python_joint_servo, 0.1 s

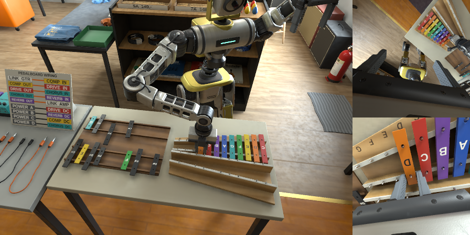R joints 71 56 -89 109 -105 80 -98, 407 -239 53, 0 0 -100, 47 88 0, 25. L joints 147 21 -106 67 -42 115 -130, 385 122 537, 0 0 -100, 0 -100 0, 110. Torso joints 441. Base. Camera 944 -542 852, -67 24 -70, 34 94 0
right.servo_j([1.247, 0.970, -1.549, 1.895, -1.826, 1.398, -1.710])
right.gripper.move(0.025)
left.servo_j([2.558, 0.359, -1.842, 1.175, -0.739, 2.010, -2.262])
left.gripper.move(0.110)
torso.move(0.441)
base.move(0.000, 0.000, 0.000)

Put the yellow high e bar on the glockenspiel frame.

right.servo_j([1.253, 0.974, -1.545, 1.900, -1.819, 1.406, -1.710])
right.gripper.move(0.036)
